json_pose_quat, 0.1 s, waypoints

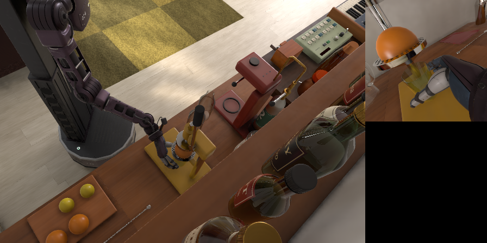R 545 -398 72, 89 -8 -46, -8 -100 0, 81, tips 13 -11 103, 17 90 104, 3 89 105, -11 89 102, -23 88 86. Camera 472 -799 1127, 7 47 -88, 99 8 12
{"arm": {"position": [0.545, -0.398, 0.072], "rotation": [0.022, 0.853, -0.036, 0.521], "gripper": 0.081, "thumb": [0.013, -0.011, 0.103], "index": [0.017, 0.090, 0.104], "middle": [0.003, 0.089, 0.105], "ring": [-0.011, 0.089, 0.102], "little": [-0.023, 0.088, 0.086]}}

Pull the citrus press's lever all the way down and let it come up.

{"arm": {"position": [0.475, -0.396, 0.091], "rotation": [0.019, 0.860, 0.007, 0.510], "thumb": [0.013, -0.012, 0.103], "middle": [0.003, 0.090, 0.105], "ring": [-0.011, 0.090, 0.102], "little": [-0.023, 0.088, 0.085]}}
